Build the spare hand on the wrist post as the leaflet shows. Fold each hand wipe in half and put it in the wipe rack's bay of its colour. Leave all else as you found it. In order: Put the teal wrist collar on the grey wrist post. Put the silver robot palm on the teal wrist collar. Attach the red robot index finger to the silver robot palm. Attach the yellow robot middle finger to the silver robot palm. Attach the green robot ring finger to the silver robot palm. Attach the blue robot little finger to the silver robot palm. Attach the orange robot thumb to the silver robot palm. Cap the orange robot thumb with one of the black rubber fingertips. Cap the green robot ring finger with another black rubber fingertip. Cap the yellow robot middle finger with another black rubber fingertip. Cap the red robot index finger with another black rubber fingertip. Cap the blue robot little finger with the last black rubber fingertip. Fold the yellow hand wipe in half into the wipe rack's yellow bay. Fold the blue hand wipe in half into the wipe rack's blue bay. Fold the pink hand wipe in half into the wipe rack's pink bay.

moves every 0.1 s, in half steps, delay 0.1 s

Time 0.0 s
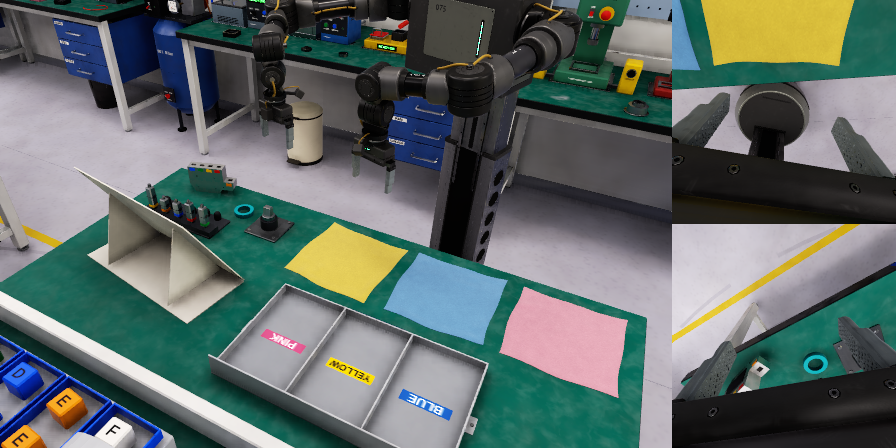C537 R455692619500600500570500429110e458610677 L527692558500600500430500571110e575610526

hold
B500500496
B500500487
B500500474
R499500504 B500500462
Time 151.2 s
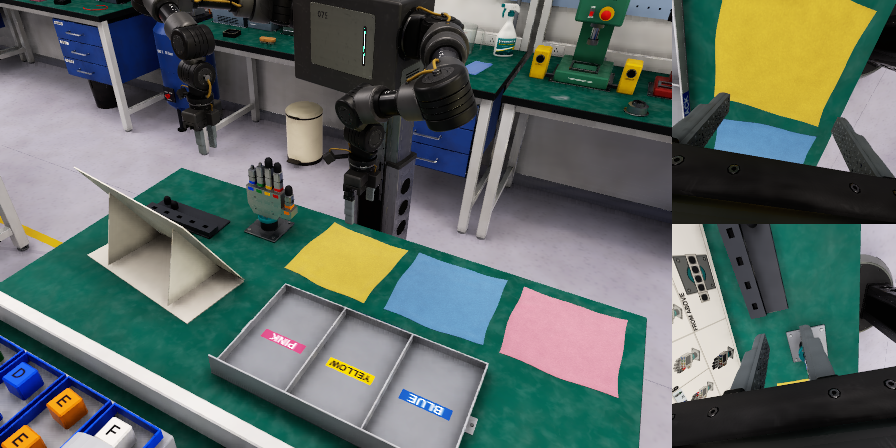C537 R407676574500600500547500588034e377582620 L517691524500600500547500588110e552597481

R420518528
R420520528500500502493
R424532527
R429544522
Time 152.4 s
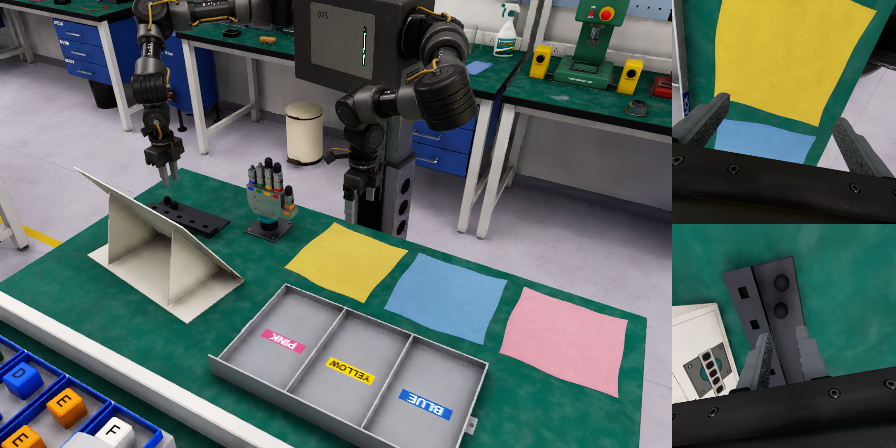C537 R376714584500600501547499588027e372605631 L517691524500600500547500588110e552597481

R498580500e509568494
R500566500
R500550500
R502536500
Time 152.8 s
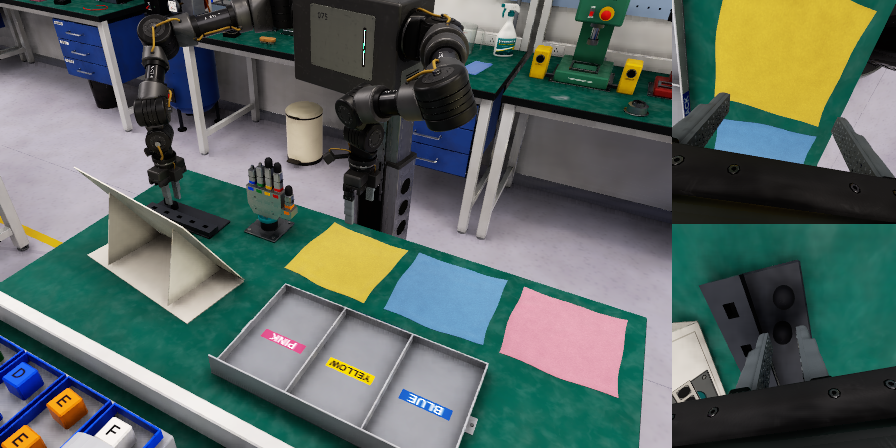C537 R376728584500600501547499588027e374617629 L517691523500600500547500588110e552597481

R500518500
hold
hold
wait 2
R500500500500500500493
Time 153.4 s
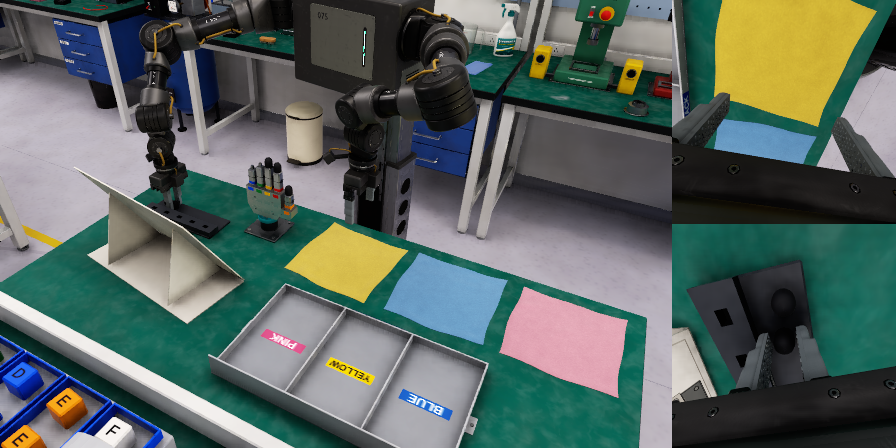C537 R376731584500600500547500588027e374619628 L517691524500600500547500588110e552597481

hold
hold
hold
R500500500500500500493
hold
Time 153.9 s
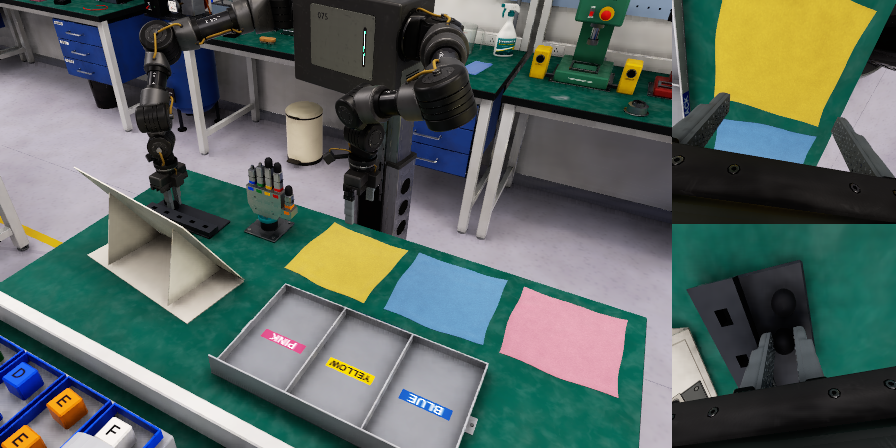C537 R376731584500600500547500588021e374619628 L517691524500600500547500588110e552597481

R500500500500500500493
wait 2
R502486500
R502472500
R500456500
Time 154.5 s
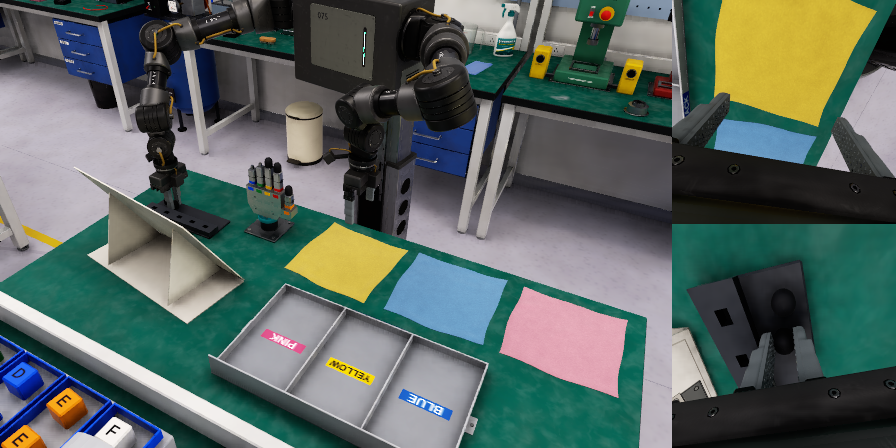C537 R376729584500600500547500588021e374617629 L517692524500600500547500588110e552597481

R500442502
R500426500
R500418502e490444512
R500416500
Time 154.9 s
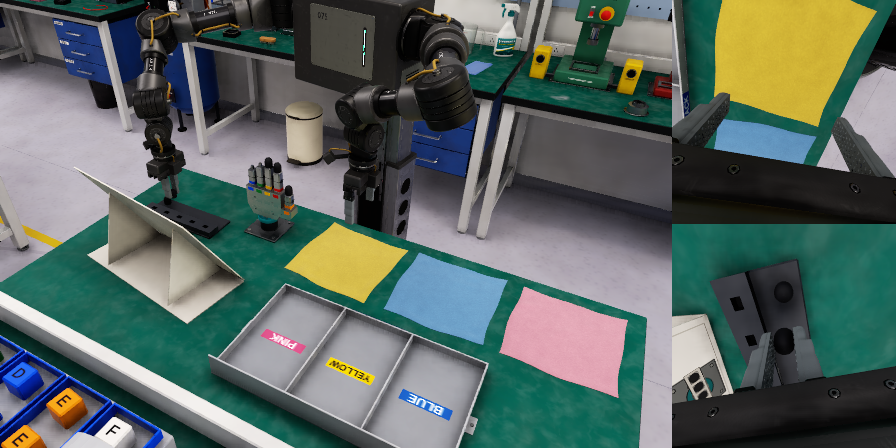C537 R376716584500600500547500588021e371607633 L517692524500600500547500588110e552597481

R500414498
R502414500
R502414500
R500414502
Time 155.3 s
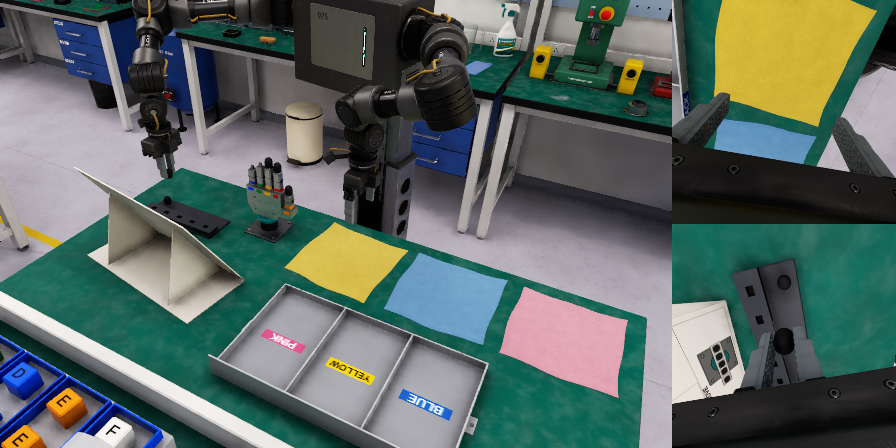C537 R376698584500600500547500588021e370596637 L517692524500600500547500588110e552597481

R500414500e502444511
R502414498
R509418498
R528430493e507454495
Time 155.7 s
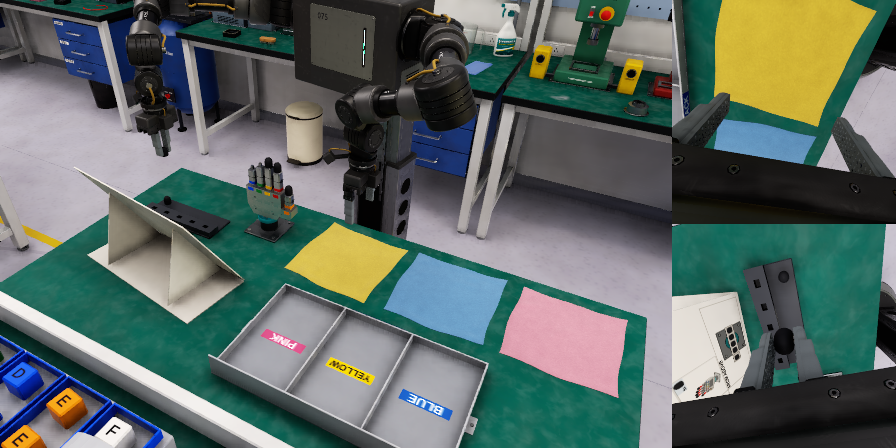C537 R377679584500600500547500588021e370585640 L517691524500600500547500588110e552597481

R551446487e512448480
R571470478e515460464
R580488476
R584496475
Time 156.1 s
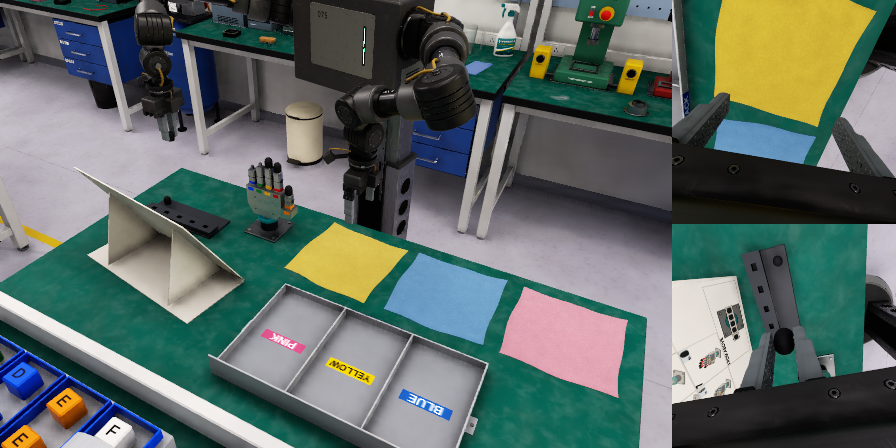C537 R388670581500600500547500588021e373578633 L517692524500600500547500588110e552597481

R582498474
R582500476
R582498474
R584498475e528492434
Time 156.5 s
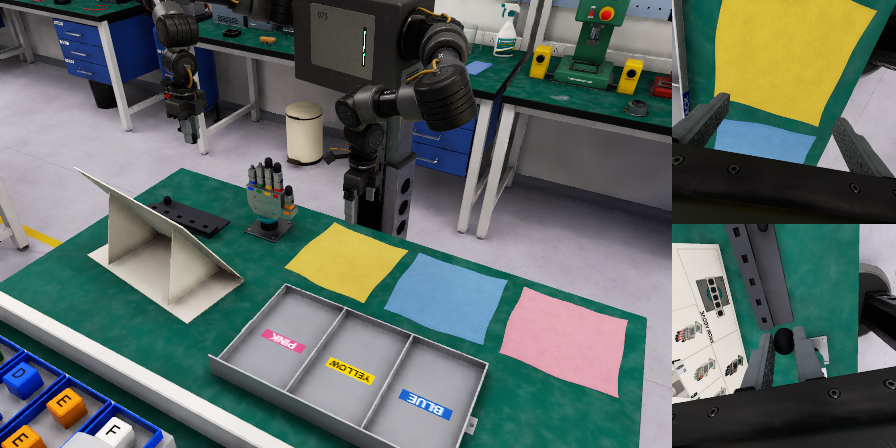C537 R405670576500600500547500588021e377577621 L517691524500600500547500588110e552597481

R584498475
R586498475
R586498477
R582498476
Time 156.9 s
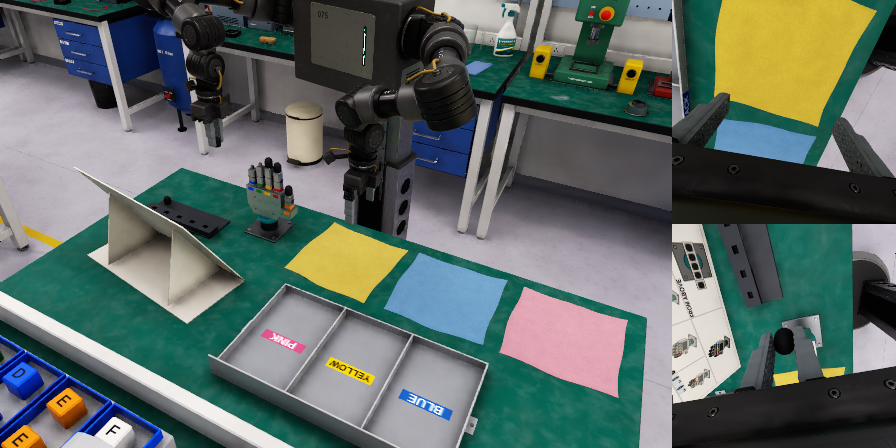C537 R423669570500600500547500588021e384576607 L517692523500600500547500588110e552597481

R582496476
R582498476e553492434
R580502476
R567518480
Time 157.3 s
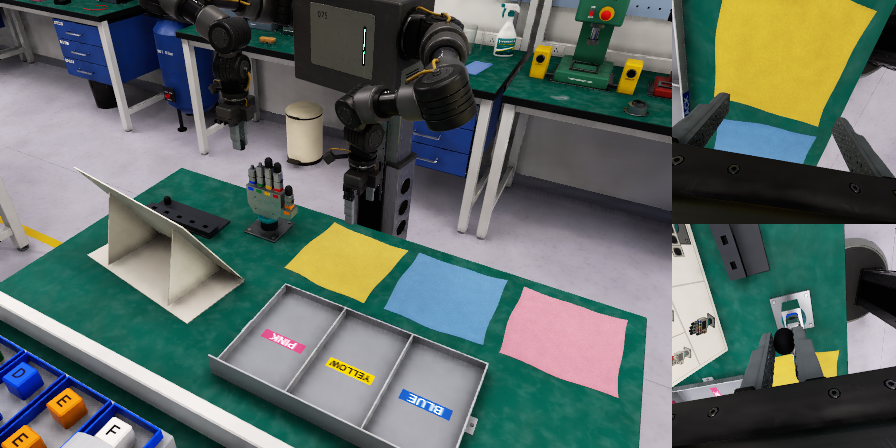C537 R440669565500600500547500588021e395575593 L517692524500600500547500588110e552597481

R549532487
R523538494
R506532499
R500518500
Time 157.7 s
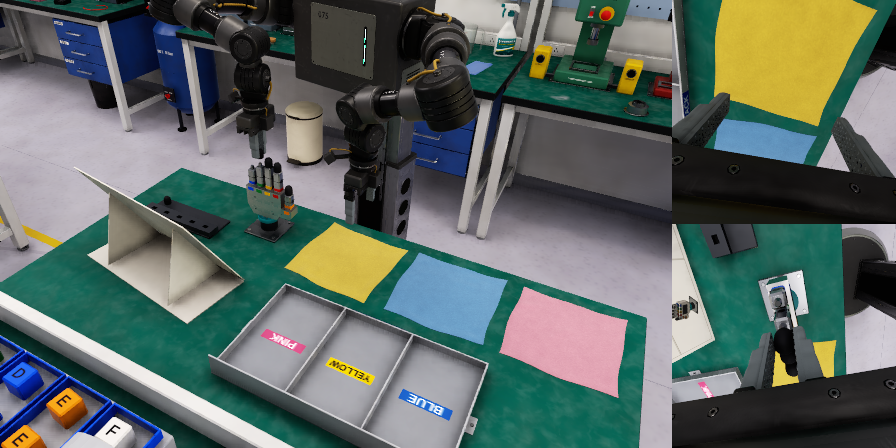C537 R449675563500600501547499588021e400581587 L517692523500600500547500588110e552597481

hold
hold
hold
hold
